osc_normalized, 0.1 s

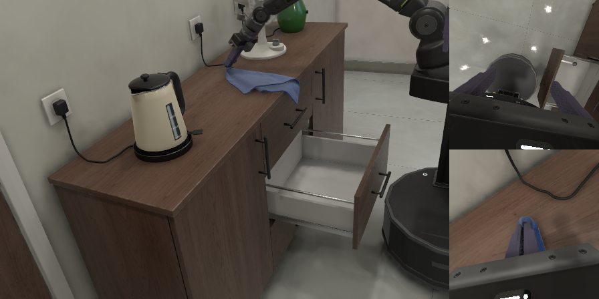R 145 -928 862, 5 -62 -79, -95 21 -22, 3. L 386 -61 1047, 0 0 -100, 0 -100 0, 110. Camera 1625 -59 1466, -72 -47 -51, -47 87 -12

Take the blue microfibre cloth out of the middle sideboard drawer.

[0.000, 0.000, 0.000, 0.000, 0.000, 0.000, 0.91, 0.000, 0.000, 0.000, 0.000, 0.000, 0.000, -1.00]
